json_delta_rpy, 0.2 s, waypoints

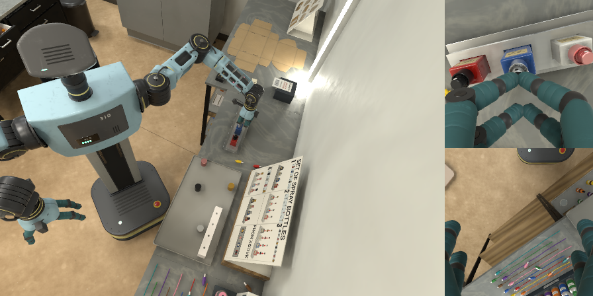R 357 -201 399, 0 0 -100, 0 100 0, 112, tips 19 -66 131, 19 66 131, -19 66 131, -19 -66 131. L 172 635 120, 0 0 -100, -45 89 0, 0, tips 19 6 130, 19 -7 130, -19 -2 129, -19 11 129. Base. Camera 711 15 1198, -37 35 -86, 51 85 13

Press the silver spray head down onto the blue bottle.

{"right": {"position": {"x": 0.0, "y": -0.8, "z": -0.2}, "rotation": {"roll": 0.1, "pitch": -0.1, "yaw": 0.0}}, "left": {"position": {"x": 19.3, "y": -15.4, "z": 16.1}, "rotation": {"roll": 0.2, "pitch": 0.0, "yaw": -0.8}, "grip": 0.61, "thumb": {"thumb_x": 0.0, "thumb_y": 40.0, "thumb_z": 1.0}, "index": {"index_x": 0.0, "index_y": -39.0, "index_z": 1.0}, "middle": {"middle_x": 0.0, "middle_y": -40.0, "middle_z": 3.0}, "ring": {"ring_x": 0.0, "ring_y": 35.0, "ring_z": 2.0}}, "base": {"forward": 0.3, "left": -0.3, "turn_left": 0.0}}
